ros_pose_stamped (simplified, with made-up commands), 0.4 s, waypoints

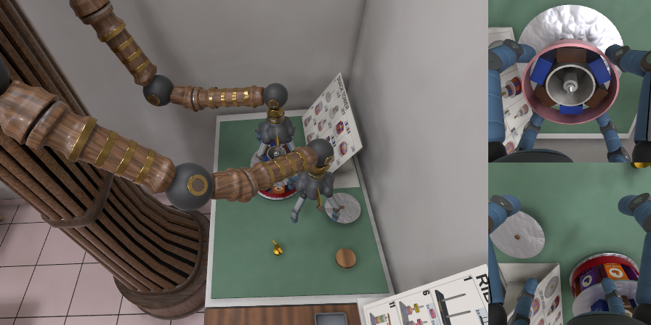R 749 -95 149, 0 0 -100, -72 70 0, 175, tips 0 -98 179, 97 0 179, 0 97 179, -97 0 179. L 633 109 193, 0 -1 -100, -70 -71 0, 130, tips 0 77 179, 75 1 179, 0 -72 179, -73 1 179. Base. Camera 602 -698 1195, -8 60 -79, 100 0 -9
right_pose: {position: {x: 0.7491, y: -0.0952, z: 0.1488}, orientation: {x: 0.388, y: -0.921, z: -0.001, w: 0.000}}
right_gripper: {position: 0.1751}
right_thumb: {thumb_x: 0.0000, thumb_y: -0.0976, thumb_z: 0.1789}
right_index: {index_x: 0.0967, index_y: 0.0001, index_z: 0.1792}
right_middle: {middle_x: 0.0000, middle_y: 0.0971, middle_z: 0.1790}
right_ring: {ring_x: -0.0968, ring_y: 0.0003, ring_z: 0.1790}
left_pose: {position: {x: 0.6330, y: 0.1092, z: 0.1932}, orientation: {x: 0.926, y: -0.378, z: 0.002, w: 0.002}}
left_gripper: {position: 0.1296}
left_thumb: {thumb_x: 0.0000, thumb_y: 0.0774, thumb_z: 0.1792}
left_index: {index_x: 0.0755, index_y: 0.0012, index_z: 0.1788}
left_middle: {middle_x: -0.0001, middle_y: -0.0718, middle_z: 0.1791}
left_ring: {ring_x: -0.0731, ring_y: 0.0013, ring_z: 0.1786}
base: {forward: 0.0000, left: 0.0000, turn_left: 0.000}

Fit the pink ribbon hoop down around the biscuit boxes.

right_pose: {position: {x: 0.7489, y: -0.0961, z: 0.1493}, orientation: {x: 0.384, y: -0.923, z: -0.001, w: 0.002}}
right_gripper: {position: 0.1743}
right_thumb: {thumb_x: 0.0000, thumb_y: -0.0968, thumb_z: 0.1788}
right_index: {index_x: 0.0969, index_y: 0.0001, index_z: 0.1791}
right_middle: {middle_x: 0.0000, middle_y: 0.0975, middle_z: 0.1786}
right_ring: {ring_x: -0.0975, ring_y: 0.0003, ring_z: 0.1786}
left_pose: {position: {x: 0.6330, y: 0.1092, z: 0.1772}, orientation: {x: 0.925, y: -0.379, z: 0.003, w: 0.002}}
left_gripper: {position: 0.1146}
left_thumb: {thumb_x: 0.0010, thumb_y: 0.0684, thumb_z: 0.1792}
left_index: {index_x: 0.0535, index_y: -0.0007, index_z: 0.1768}
left_middle: {middle_x: 0.0004, middle_y: -0.0547, middle_z: 0.1768}
left_ring: {ring_x: -0.0530, ring_y: 0.0009, ring_z: 0.1766}
base: {forward: 0.0001, left: 0.0001, turn_left: 0.000}
